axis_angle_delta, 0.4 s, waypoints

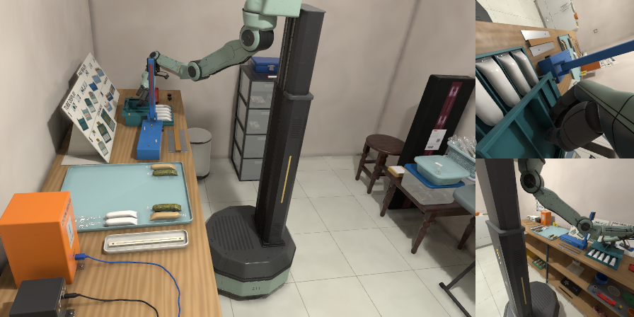R 594 -398 89, 50 5 -86, -8 100 1, 6, tips 20 44 149, 31 69 150, 9 68 149, -13 51 68. Base. Camera 475 1508 836, -21 -84 -50, -98 18 9

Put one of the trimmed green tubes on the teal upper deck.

position: 0.0 0.0 0.0; gripper: 2.4; thumb: 0.0 -0.9 0.0; index: 0.0 0.8 0.0; middle: 0.0 0.9 0.1; ring: 0.0 -0.3 1.0
